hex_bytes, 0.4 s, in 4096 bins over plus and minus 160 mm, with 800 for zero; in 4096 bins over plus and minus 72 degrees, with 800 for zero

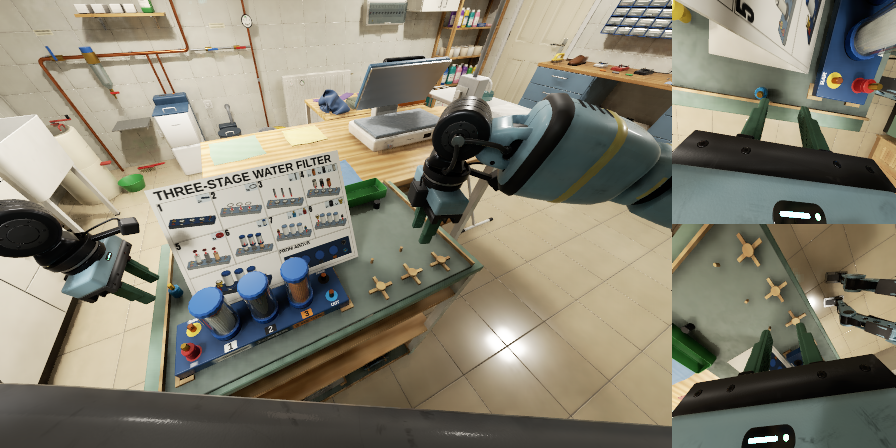R 177 336 319, 0 100 0, 6 0 -100, 34. L -393 426 238, 24 97 10, 38 0 -93, 42. Base. Head 3 45. Camera 1394, 0 71 71, 100 0 0

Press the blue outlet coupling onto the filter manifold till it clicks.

800800800800800800B057DD60B9558138D67D59EA800800800800800
